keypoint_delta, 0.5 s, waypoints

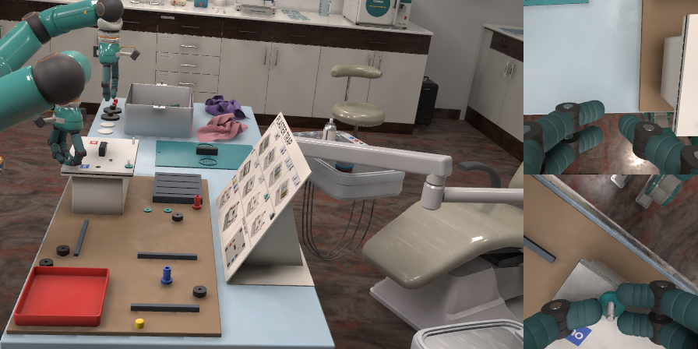R -408 590 1444, 1 100 -2, -72 2 69, 9, tips 0 -15 130, 12 12 131, -12 12 131. L -382 493 1752, 0 100 0, 4 0 -100, 11, tips 0 15 146, 12 -13 146, -12 -13 147. Base. Camera 720, 4 37 93, 99 -10 0

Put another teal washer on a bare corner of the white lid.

R500500500508500493493500507t500496500i500505500m500505500 Lt500500500i500500500m500500500
